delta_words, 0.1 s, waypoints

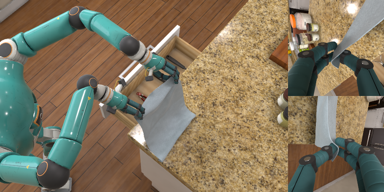R -31 1143 469, 71 69 -16, 64 -72 -28, 0, tips 0 -4 147, 12 6 147, -12 6 148. L 106 1160 624, 72 65 -22, -65 75 12, 0, tips 0 5 147, 12 -6 148, -12 -4 148. Camera 1591, -1 90 43, 100 1 0

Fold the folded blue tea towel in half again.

R left 23 down 30 away 19 tipnear 1 tipleft 1 open 1t500514494i500490496m500489495 L left 22 down 30 away 19 tipright 1t500474485i500520489m500521489
